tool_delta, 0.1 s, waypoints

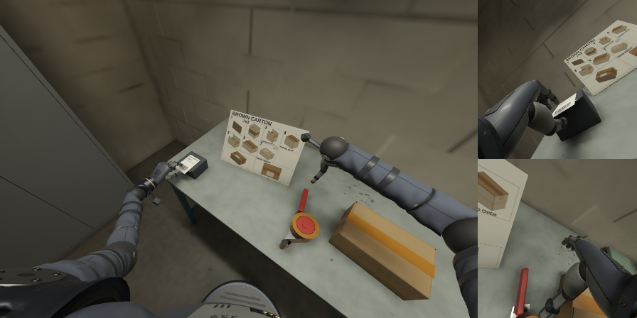R 345 525 408, -2 100 -6, 79 5 61, 96, tips 15 -31 112, 21 123 112, 4 124 113, -12 125 110, -29 120 89. L -306 650 533, 44 61 65, -35 79 -51, 18, tips 15 -23 124, 15 -70 126, 6 -44 74, -10 -40 66, -22 -39 60. Base. Head 9 47. Camera 1512, 0 73 68, 100 0 0

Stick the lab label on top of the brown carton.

R500499501500499499500t499500500i500501500m500500500r500500500l501500500 L500501499500500500491t500495500i500505500m500500499r500500500l500500501 B500500500 E497500
